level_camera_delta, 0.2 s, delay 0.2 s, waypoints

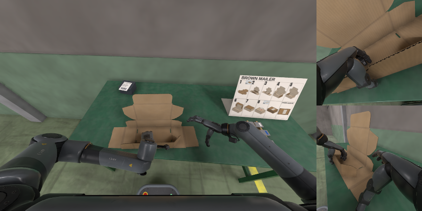R 224 572 288, -56 82 -13, -52 -23 82, 96, tips 17 -37 106, 32 129 106, 6 131 107, -21 131 104. L -49 648 261, 1 100 -1, 20 -1 -98, 58, tips 17 -7 123, 27 -80 124, 6 -83 124, -15 -78 121. Base. Head 0 49. Camera 667, 0 75 66, 100 0 0

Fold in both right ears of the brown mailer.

R502498498508490490500t500501500i500500500m500500500r500500500 L498514500495501499501t500498500i501498501m500500501r500500500 B500500500 E499500
